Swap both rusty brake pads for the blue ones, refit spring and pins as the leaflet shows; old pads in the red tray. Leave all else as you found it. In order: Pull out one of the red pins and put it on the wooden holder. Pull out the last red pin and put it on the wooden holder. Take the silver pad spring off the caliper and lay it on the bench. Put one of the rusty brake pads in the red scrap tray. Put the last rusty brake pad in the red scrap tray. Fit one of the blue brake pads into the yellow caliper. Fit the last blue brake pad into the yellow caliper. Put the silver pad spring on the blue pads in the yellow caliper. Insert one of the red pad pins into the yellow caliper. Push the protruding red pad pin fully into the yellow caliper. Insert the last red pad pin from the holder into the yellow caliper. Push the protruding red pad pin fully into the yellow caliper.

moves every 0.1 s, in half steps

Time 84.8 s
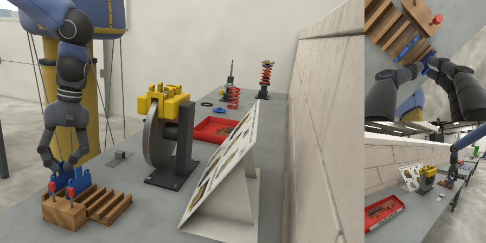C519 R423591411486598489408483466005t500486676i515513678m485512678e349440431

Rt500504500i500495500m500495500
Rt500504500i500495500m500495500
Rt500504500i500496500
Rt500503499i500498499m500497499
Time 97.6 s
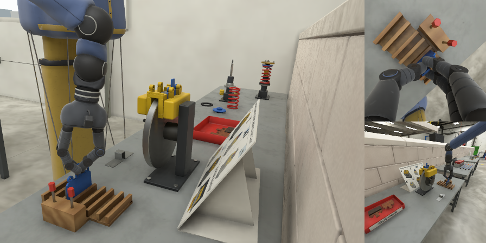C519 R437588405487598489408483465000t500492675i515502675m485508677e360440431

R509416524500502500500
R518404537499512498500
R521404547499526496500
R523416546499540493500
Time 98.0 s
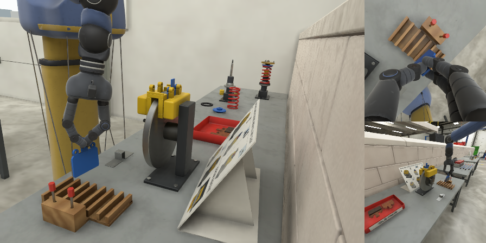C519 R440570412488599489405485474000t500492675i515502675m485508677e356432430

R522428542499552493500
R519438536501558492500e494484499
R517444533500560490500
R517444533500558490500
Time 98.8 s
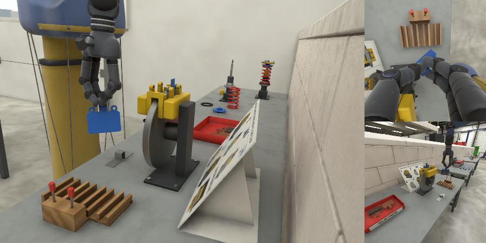C519 R448547425495600495416498554000t500493675i515502675m485508677e351422430

R513452528502560493500e493472501
R517448527504560492500e500464503
R516456528505558493500e501466504
R517450527503558495500e497476503
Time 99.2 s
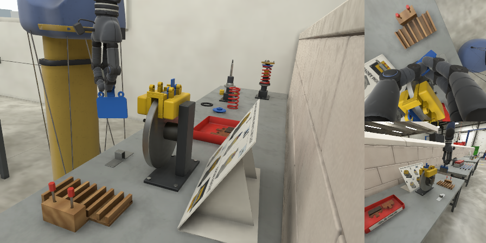C519 R451537431499600498447501585000t500492675i515502675m485508677e350414431

R517450527503558495500e493490501
R517454527506558495500e496492501
R517454527506558495500e500478503
R519454529507558496500e503476503
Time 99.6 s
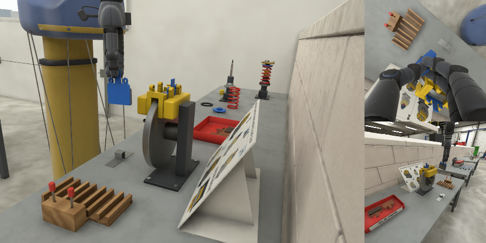C519 R455528436502600501488499599000t500492675i515502675m485508677e349410432

R520454530507558496500e503482503
R523454531507558496500
R524454529507558496500
R527456530509558498500e507484502
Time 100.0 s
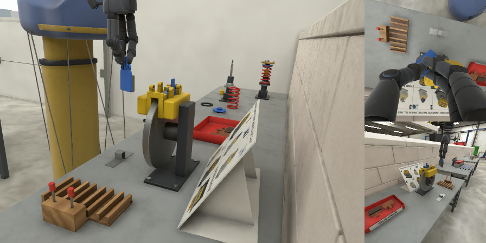C519 R460519442506600504531494595000t500493675i515502675m485508677e349407432

R528458531509558498500e512468505
R534458534509558498500e514478504
R536462538512558498500e517496502
R543468540512558498500e524504501
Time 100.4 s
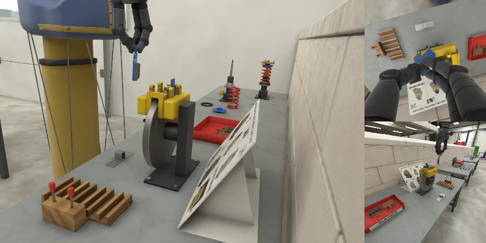C519 R467512449510599508568488573000t500493675i515502675m485508677e353402433

R548476539510558500500t500515492m500482491e528508500
R552484540510554500500e537512501
R553492542510546500500e540512501
R550500539507528499500e541510502
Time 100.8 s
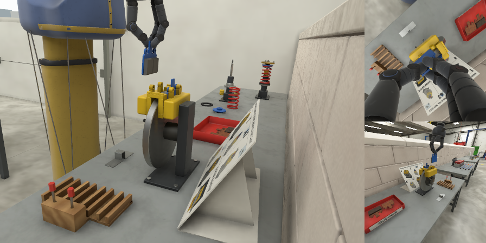C519 R479509458513599511591484537000t500492675i515502675m485508677e364403434

R540506529503512500500
R522502518502504499500
hold
R498494504
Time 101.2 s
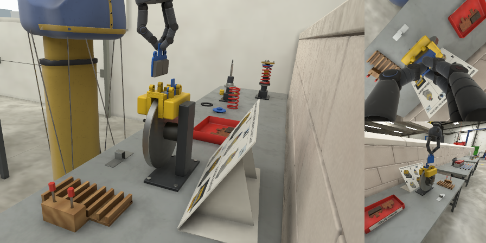C519 R484510460514598511593483534000t500492675i515502675m485508677e366404434

hold
R499498506499498498500
R499514508496494495500
R498532510494490489500
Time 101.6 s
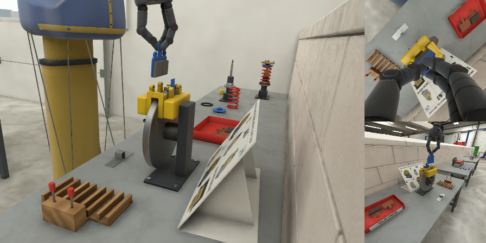C519 R484512461515598511591482536000t500492675i515502675m485508677e366405434

R496538508
R497534505497496497500
R497530505
R497528505e497516497
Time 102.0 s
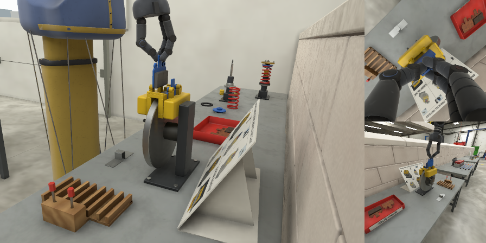C519 R483520461518598509589480540000t500492675i515502675m485508677e365410433

R495528504e502516499
R495532504e500522497
R498540504e503524497
R500544503e506528498
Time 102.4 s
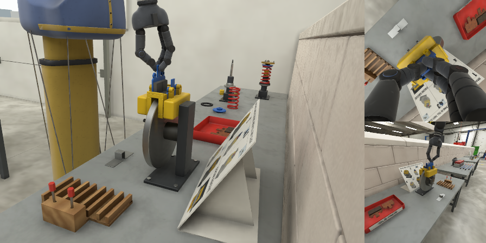C519 R483528462518598509589480540000t500492675i515502675m485508677e365413432

R500542503e506528498
R500534503e500522497
R498518504t500515493e499514498
Re500506500
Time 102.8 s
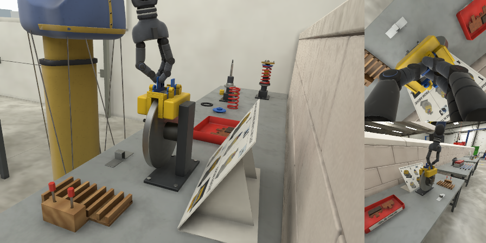C519 R483536462518598509589480540000t500493675i515502675m485508677e366417432

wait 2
R500496503t500507497i500495498m500490496
Rt500500499i500499500m500499500
Rt500499500i500501500m500501500
Rt500498500i500503500m500503500
Rt500497500i500504500m500504500
Rt500491500i500510500m500508499
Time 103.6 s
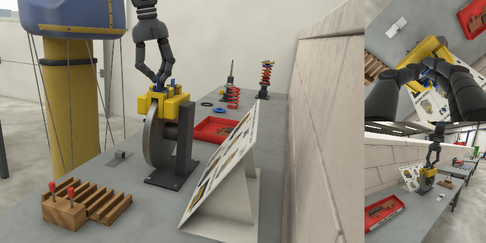C519 R483536462518598509589480540000t500490675i515505676m485511678e367417432

Rt500485500i500514501m500512499
Rt500489501i500513502m500509500
Rt500495501m500505501
Ri500504501m500501501
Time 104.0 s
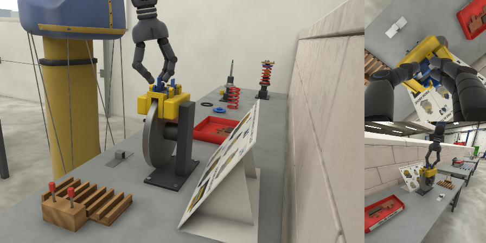C519 R483536462518598509589480540022t500477676i515520678m485522678e367417432

hold
Ri500502500
R498486504
R498466504
R486454509
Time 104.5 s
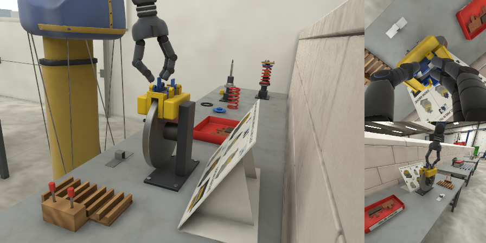C519 R483533462518598509589480540022t500477676i515522678m485522678e366416432

R464456519500496500500
R440478531497488503500e458490496
R421510539494478505500e458496496
R419546541492470506500e468514496
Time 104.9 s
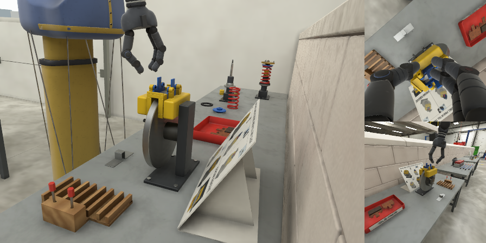C519 R471529467516598508586482548022t500477676i515522678m485522678e357413431

R430576532489466506500e483530496
R448594522491464508500e505538496
R464606517491462508500e528542500
R476610509491460508500e537546501
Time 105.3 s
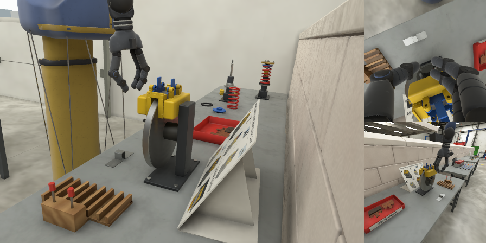C519 R459549471510599505571489570022t500477676i515522678m485522678e359420431

R482612507491460508500
R481610505492464509500e544552503
R479610507494466508500e544550506
R477606506494470505500e536548506
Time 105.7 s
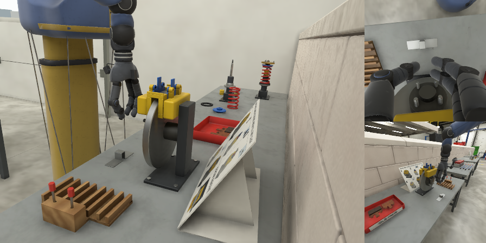C519 R455573472502600502549497587022t500477676i515522678m485522678e369431432

R474598509495476504500
R475578508497484503500
R479556507
R487534506
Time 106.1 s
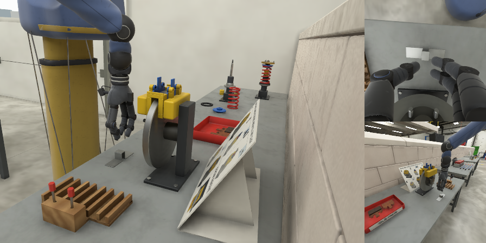C519 R450592473500600500537500593022t500477676i515522678m485522678e373440433

R494512505499500498500
hold
hold
hold
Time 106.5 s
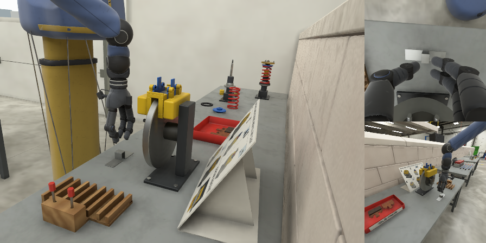C519 R449593473500600500537500593022t500477676i515522678m485522678e372441433

R500516503t500495500i500504500m500504500
R500536503
R500552503e516532507
R500554503500502500500t500499500
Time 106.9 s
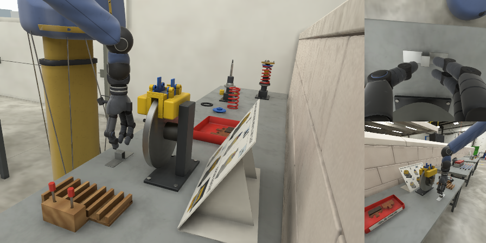C519 R449600473500600500537500593030t500472676i515525678m485525678e374446434

R497548503
R498534504
R500516503
hold
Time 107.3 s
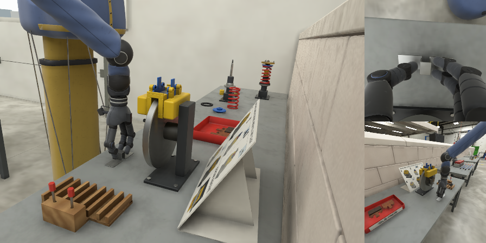C519 R449609474500600500538500593031t500472676i515526678m485526678e376451435

hold
hold
Rt500505500i500496500m500494500
R500496503
Rt500505500i500496500m500494500
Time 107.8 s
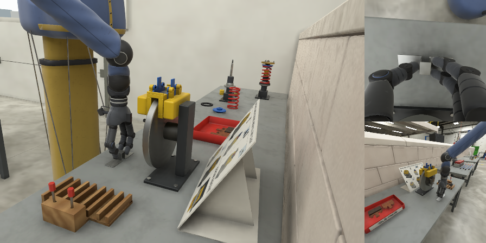C519 R449609474500600500538500593024t500476676i515523678m485522678e376451435

Rt500505500i500496500m500494500
Rt500499500i500496500m500499499
R500496503t500501500i500501500m500498499
Rt500508497i500496498m500493497
Rt500515495i500492497m500489497
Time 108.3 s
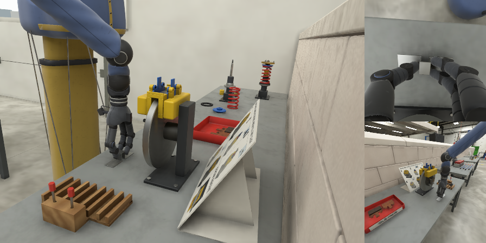C519 R449609474500600500538500593021t500477677i515521678m485520678e376451435

Rt500519493i500487496m500485495
Ri500487496
Rm500485495
R500492503
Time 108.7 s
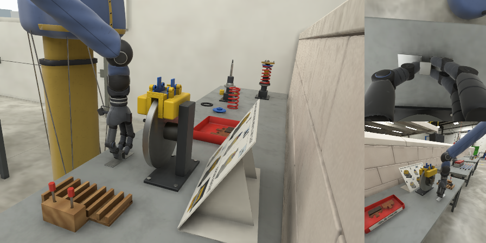C519 R449609474500600500538500593018t500479676i515520678m485519678e376451435

R500482503t500517493
R501466502
R503438500e492462494
R506412501e487444490
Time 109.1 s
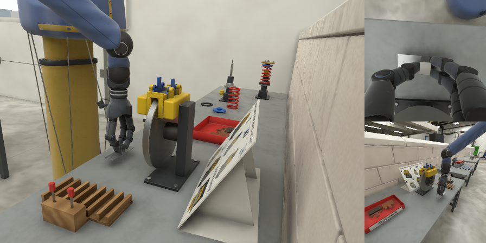C519 R450599473500600500538500593018t500479676i515520678m485519678e374446434

R508390501e478438489
R512380498e480432491
R517374496e484428493
R522374495
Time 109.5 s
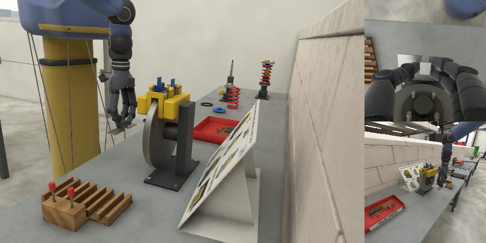C519 R452574473501600500538500593018t500479676i515520678m485519678e370432432

R525376492e492432499
R529378491e496432501
R534376490e501434504
R538378489e505436506
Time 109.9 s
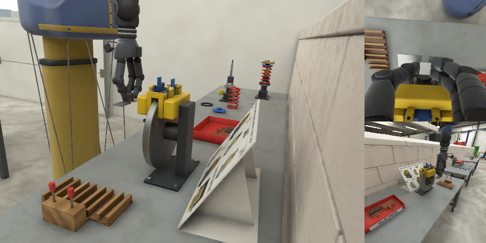C519 R459549470501600500538500593018t500479676i515520678m485519678e368417432

R544380487e509438508
R553384485e516440510
R564394480e533446514
R576410476e544456516
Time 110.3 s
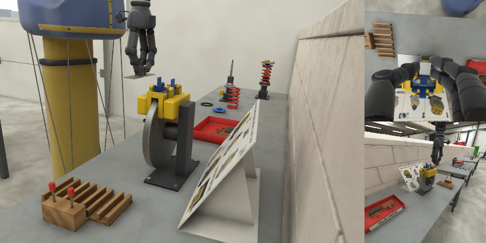C519 R471526466501600500538500593018t500479676i515520678m485519678e372404435

R587444470e562472519
R590478467
R575502474
R551512484499498498500
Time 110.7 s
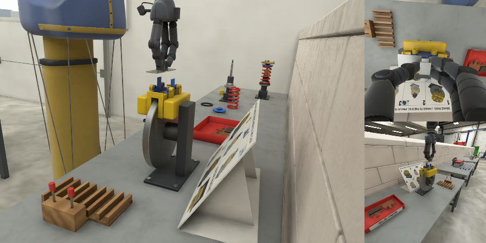C519 R488523459499600500538500593018t500479676i515520678m485519678e386401439

R522510492
hold
hold
hold
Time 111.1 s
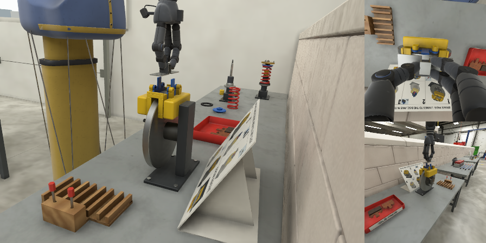C519 R489524458500600500537500593018t500479676i515520678m485519678e388402439

hold
hold
R503498503
hold
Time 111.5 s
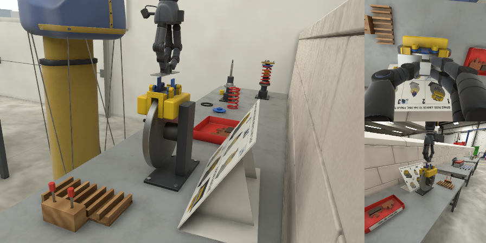C519 R490524458500600500537500593018t500479676i515520678m485519678e389402439

hold
hold
R498512501493500498500
R497530500487498497500
R497542500490498498500
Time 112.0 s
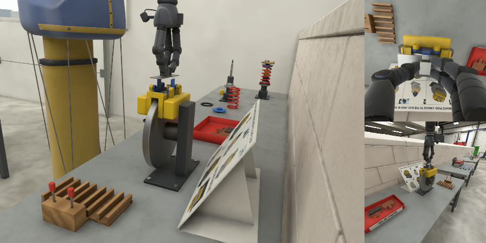C519 R490528458501600496537504593018t500479676i515520678m485519678e389403439

R500540503494500499500e509524498
R499532506e510520500
R501520507e508512501
R498510507502500499500
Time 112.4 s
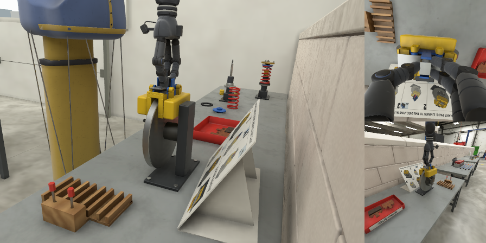C519 R490535458501600493537506593018t500479676i515520678m485519678e391407439

R499502506503500497500
R500500503505500496500
R498500501506500498500
R497500500506500498500
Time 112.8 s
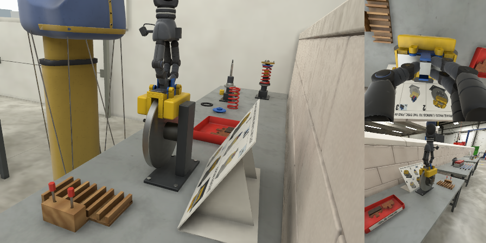C519 R490537458503600497537502593018t500479676i515520678m485519678e389408438

R498500501506500498500
hold
hold
R500496503
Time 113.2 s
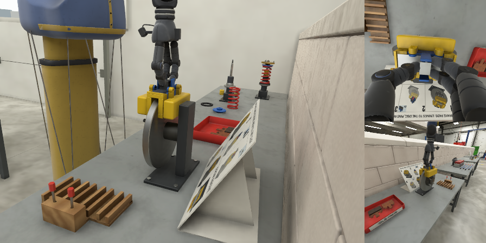C519 R489537458504600499537499593018t500479676i515520678m485519678e388409438

hold
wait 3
R497496503
hold
hold
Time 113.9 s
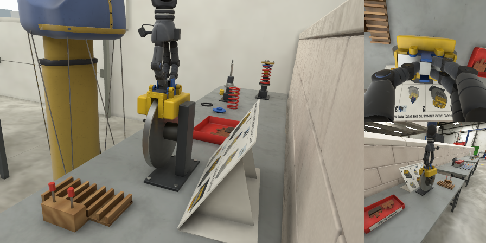C519 R489537458504600500537499593018t500479676i515520678m485519678e387409438

R500496503
hold
Rt500509497i500493498m500493498
Rt500499500i500499500m500499500
Rt500498500i500501500m500501500
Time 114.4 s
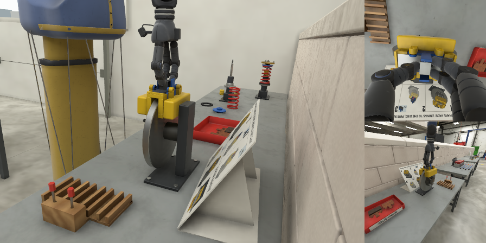C519 R489537458504600500537499593021t500477677i515521678m485520679e387409438

Rt500498500i500503500m500503500
Rt500497500i500504500m500504500
Rt500495500i500506500m500506500
Ri500507500m500505499
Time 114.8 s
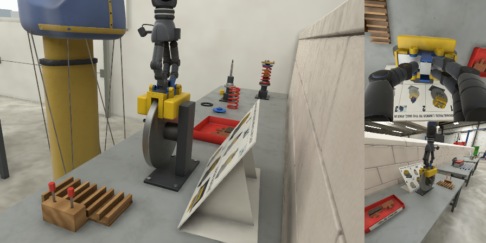C519 R489537457504600499537499593029t500473677i515524677m485526679e387409438

Ri500507500m500503499
Ri500507501
Ri500506501
R501486504i500506502
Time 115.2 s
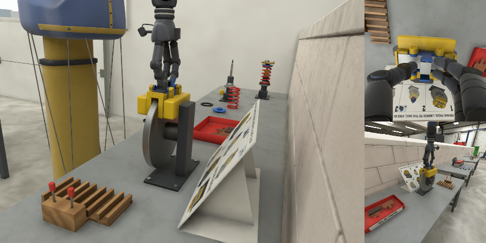C519 R489537457504600500537499593033t500472677i515527677m485527678e387409438

R498466504i500506502
R491452495i500503501
R478448479i500497500
R461458457500504500500i500496500e450482490
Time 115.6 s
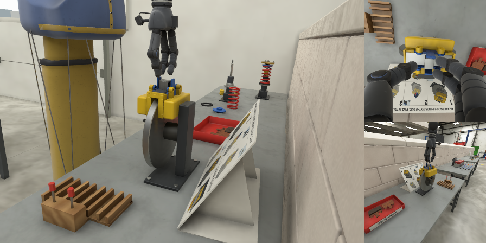C519 R486528454504600499537499593035t500472677i515530679m485527678e383405437

R443476431501512502500e433492485
R429498414501520502500i500498500e426508483
R425516409501522502500e426520483
R426530413501524502500e430528485
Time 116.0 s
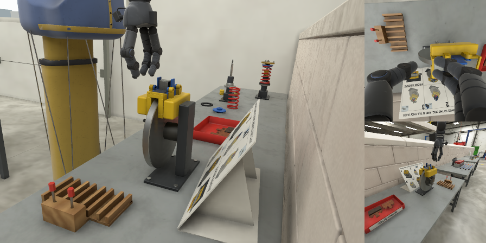C519 R471529436504600500550498587034t500472677i515528679m485527678e367405434

R428542417501526502500e440534487
R431552422501526502500e447538489
R433562426501528502500e457540492
R436570429501528502500e462546492
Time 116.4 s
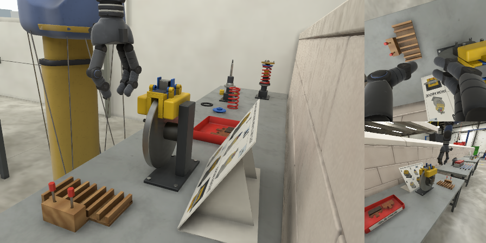C519 R457541418503600502566497575034t500472677i515528679m485527678e355412431

R440572430500528500500e469546494
R442578433500526500500
R442582436498526501500
R442580436498524501500
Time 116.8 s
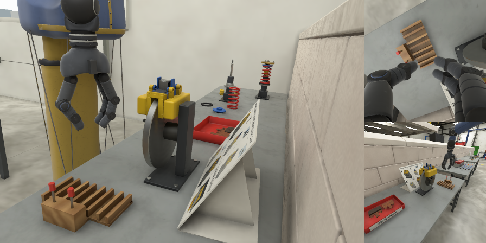C519 R444559403502600502579497561034t500472677i515528679m485527678e349422430

R442582436500524500500
R443578438500520500500e497546497
R445570439498514501500e504542499
R455556449497510500500e507532499
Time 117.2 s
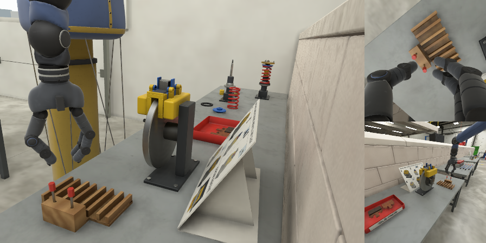C519 R432576389501600503587498550034t500471677i515528679m485527678e348431430

R464540462e503526500
R478520477e503522500
R491506492
hold
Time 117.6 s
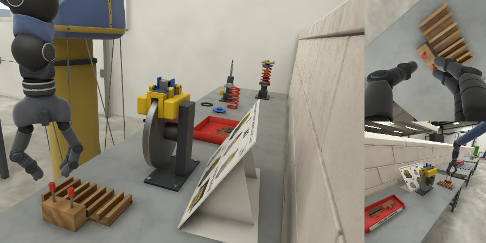C519 R429581385502600502587497549034t500471677i515528679m485527678e347434430

hold
hold
hold
R495506504503508500500t500505500i500495500m500496500
